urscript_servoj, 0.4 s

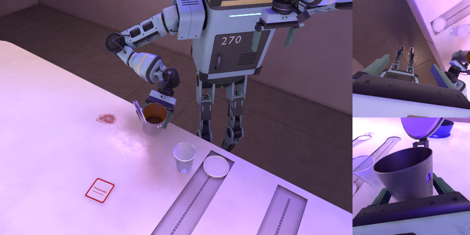R joints -15 69 -10 138 -12 -80 -103, 358 -455 129, 74 -50 -46, -44 -87 24, 93. L joints 126 7 -82 86 117 -102 83, 364 -27 432, 0 0 -100, 0 -100 0, 110. Torso joints 513. Camera 1053 -491 857, -69 13 -71, 19 98 0
servoj([-0.2661, 1.2051, -0.1725, 2.4152, -0.2174, -1.3954, -1.7966]) # right
rq_move(39) # right
servoj([2.2032, 0.1303, -1.4370, 1.5000, 2.0428, -1.7826, 1.4532]) # left
rq_move(0) # left
set_torso([0.513])

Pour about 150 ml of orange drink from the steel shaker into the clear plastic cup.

servoj([-0.1072, 1.2988, -0.2195, 2.3994, 0.0467, -1.3349, -2.0162]) # right
rq_move(62) # right
servoj([2.2023, 0.1315, -1.4370, 1.5018, 2.0431, -1.7819, 1.4536]) # left
